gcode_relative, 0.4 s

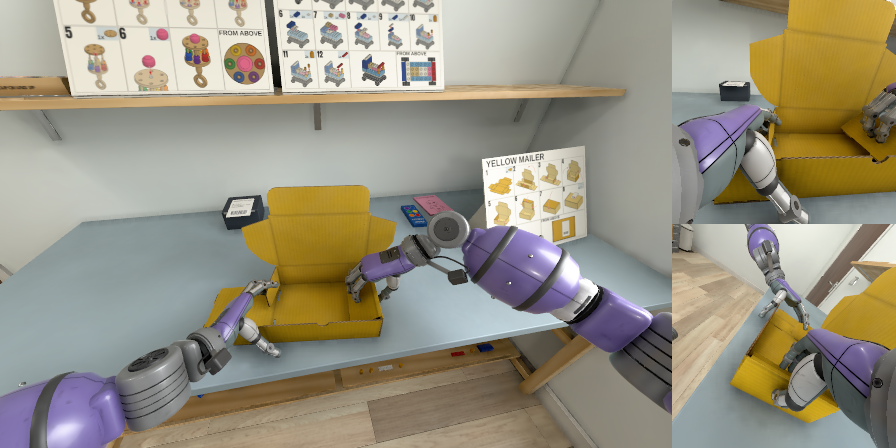R 499 -115 53, 1 15 -99, 10 98 15, 36, tips 15 26 123, 21 74 125, 4 79 125, -12 76 122. L 484 94 33, 27 -63 -72, -96 -15 -23, 96, tips 15 24 116, 24 -117 117, 2 -125 115, -12 -115 117. Base. Head -6 35. Camera 192 -9 479, 81 -8 -58, -10 -100 0

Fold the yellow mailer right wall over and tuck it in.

T1 G91 G1 X5.2 Y-4.6 Z-15.5 A-0.5 B0.0 C3.3 S28.4
T1 M100 (thumb) -0.9 -1.7 0.9
T1 M100 (middle) 0.0 -1.0 0.0
T1 M100 (ring) 0.0 0.3 0.1
